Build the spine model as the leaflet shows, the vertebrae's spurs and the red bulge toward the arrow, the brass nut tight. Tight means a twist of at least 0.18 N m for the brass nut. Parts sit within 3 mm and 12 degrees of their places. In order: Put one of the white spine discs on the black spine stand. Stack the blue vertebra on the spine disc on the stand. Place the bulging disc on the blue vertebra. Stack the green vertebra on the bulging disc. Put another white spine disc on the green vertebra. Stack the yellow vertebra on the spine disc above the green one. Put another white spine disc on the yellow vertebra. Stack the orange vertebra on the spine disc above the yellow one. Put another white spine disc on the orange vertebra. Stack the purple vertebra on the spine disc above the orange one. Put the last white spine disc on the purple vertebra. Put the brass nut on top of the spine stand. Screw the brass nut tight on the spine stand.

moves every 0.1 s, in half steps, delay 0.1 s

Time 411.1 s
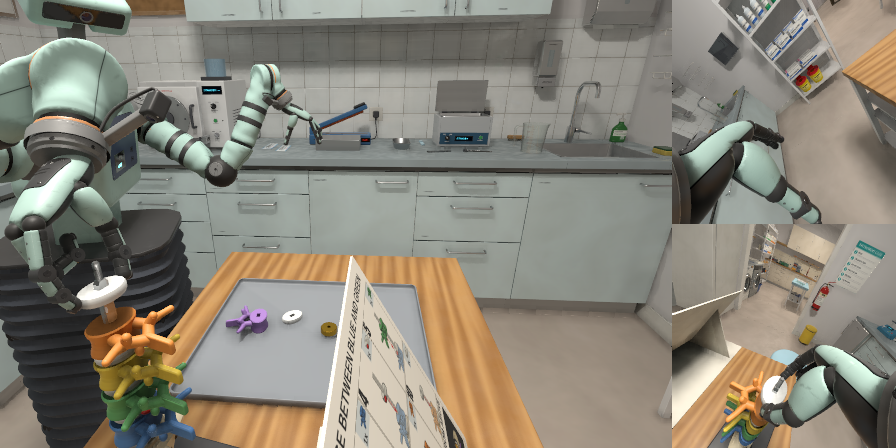C522 R449545320536593491473501404025t514514604i513566605m505537556e368524338 L476550538500600500402500482081t513510603i518411604m503410605e418567515

R498506501t499504500
R498508501
R498508501
R497506502
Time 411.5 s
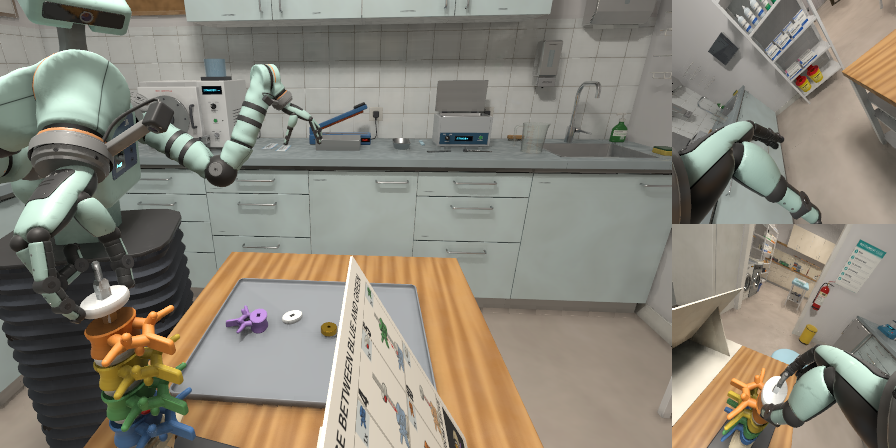C522 R449547320536593491473501404025t513514605i513566605m505537556e368525338 L476550538500600500402500482081t513510603i518411604m503410605e418567515

R497506502
R497506502
R497506502
R497504502
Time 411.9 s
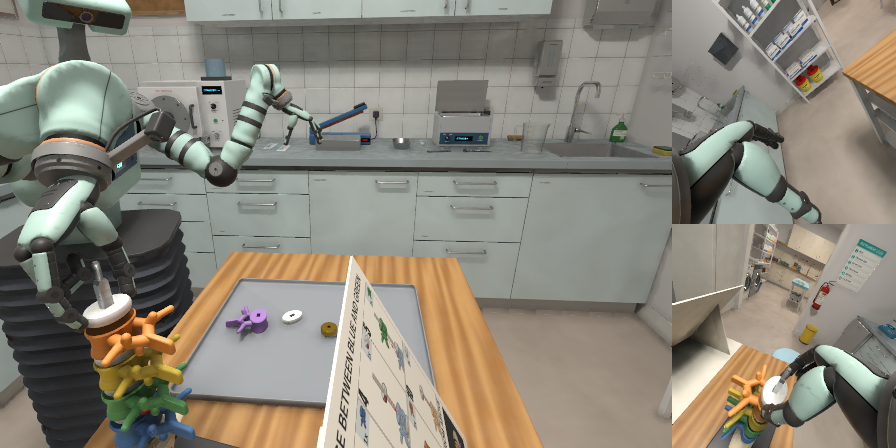C522 R449550320536593491473501404025t513514605i513566605m505537556e368526338 L476550538500600500402500482081t513510603i518411604m503410605e418567515

R497502500
R497500500
R497498502
R497500502
